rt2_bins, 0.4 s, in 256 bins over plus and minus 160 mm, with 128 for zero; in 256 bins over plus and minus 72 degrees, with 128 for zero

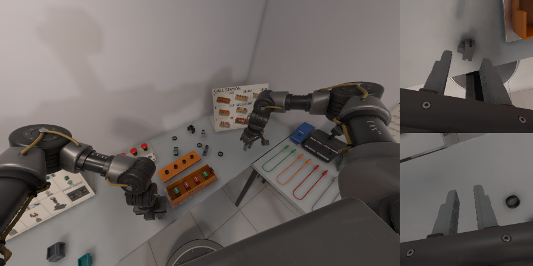R 500 -409 871, 0 0 -100, -25 97 0, 21. L 339 102 809, 0 1 -100, -22 -98 -1, 38. Base. Camera 128 -24 1457, 67 -20 -71, -29 -96 0

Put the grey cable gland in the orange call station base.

0 128 128 128 128 128 128 206 129 128 100 128 128 128 167 128 128 128
